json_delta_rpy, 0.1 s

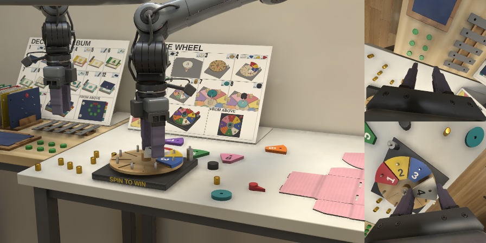R 228 -38 78, 0 0 -100, -70 -72 0, 57. L 379 322 109, 0 0 -100, 99 17 0, 38. Base. Camera -765 -542 421, 89 39 -24, 40 -92 -1

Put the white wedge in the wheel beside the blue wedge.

{"right": {"position": {"x": 0.0, "y": 0.1, "z": -3.4}, "grip": 0.50}}
